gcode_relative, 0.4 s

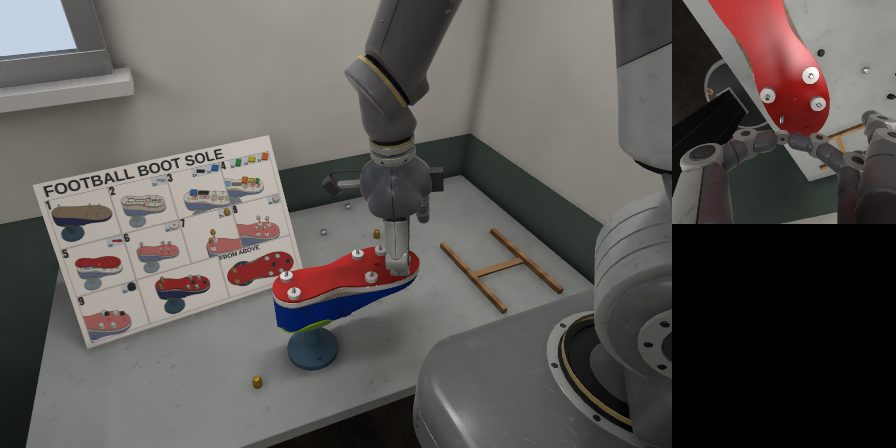R 394 48 195, -7 -12 -99, 86 -51 0, 12, tips 0 -20 158, 30 107 170, 0 15 160, -30 108 170. Base. Camera -78 331 656, 76 -28 -59, -36 -93 -2

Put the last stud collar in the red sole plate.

G91 G1 X1.8 Y4.8 Z-2.9 A0.0 B0.0 C0.0 S0.0
M100 (index) 0.0 1.1 -0.4
M100 (ring) 0.0 1.0 -1.1
